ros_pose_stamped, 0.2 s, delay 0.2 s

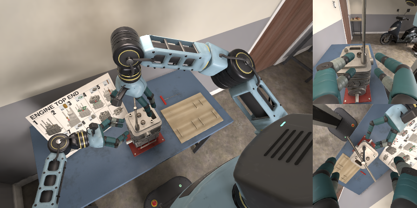R 426 91 462, 0 0 -100, 77 63 0, 112, tips 18 -66 131, 19 66 131, -19 65 131, -19 -65 131. L 427 148 303, -10 -96 -26, -100 10 0, 40, tips 19 28 131, 19 -28 131, -19 -28 131, -19 28 131. Base. Camera 144 194 923, 44 -31 -84, -50 -86 6
right_pose: {position: {x: 0.4255, y: 0.0905, z: 0.4617}, orientation: {x: -0.428, y: -0.904, z: 0.000, w: 0.002}}
right_gripper: {position: 0.1117}
right_thumb: {thumb_x: 0.0180, thumb_y: -0.0656, thumb_z: 0.1312}
right_index: {index_x: 0.0186, index_y: 0.0661, index_z: 0.1309}
right_middle: {middle_x: -0.0186, middle_y: 0.0651, middle_z: 0.1314}
right_ring: {ring_x: -0.0186, ring_y: -0.0652, ring_z: 0.1314}
left_pose: {position: {x: 0.4267, y: 0.1484, z: 0.3025}, orientation: {x: 0.534, y: -0.587, z: 0.407, w: 0.452}}
left_gripper: {position: 0.0397}
left_thumb: {thumb_x: 0.0189, thumb_y: 0.0277, thumb_z: 0.1310}
left_index: {index_x: 0.0186, index_y: -0.0282, index_z: 0.1312}
left_middle: {middle_x: -0.0186, middle_y: -0.0278, middle_z: 0.1310}
left_ring: {ring_x: -0.0186, ring_y: 0.0282, ring_z: 0.1307}
base: {forward: 0.0000, left: 0.0000, turn_left: 0.000}

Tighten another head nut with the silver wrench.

right_pose: {position: {x: 0.4215, y: 0.0843, z: 0.4280}, orientation: {x: -0.391, y: -0.921, z: 0.002, w: 0.002}}
right_gripper: {position: 0.0859}
right_thumb: {thumb_x: 0.0187, thumb_y: -0.0517, thumb_z: 0.1309}
right_index: {index_x: 0.0186, index_y: 0.0511, index_z: 0.1308}
right_middle: {middle_x: -0.0186, middle_y: 0.0515, middle_z: 0.1312}
right_ring: {ring_x: -0.0186, ring_y: -0.0515, ring_z: 0.1312}
left_pose: {position: {x: 0.4269, y: 0.1485, z: 0.3025}, orientation: {x: 0.534, y: -0.588, z: 0.407, w: 0.452}}
left_gripper: {position: 0.0398}
left_thumb: {thumb_x: 0.0189, thumb_y: 0.0278, thumb_z: 0.1310}
left_index: {index_x: 0.0186, index_y: -0.0283, index_z: 0.1312}
left_middle: {middle_x: -0.0186, middle_y: -0.0282, middle_z: 0.1310}
left_ring: {ring_x: -0.0186, ring_y: 0.0284, ring_z: 0.1307}
base: {forward: 0.0000, left: -0.0002, turn_left: 0.000}
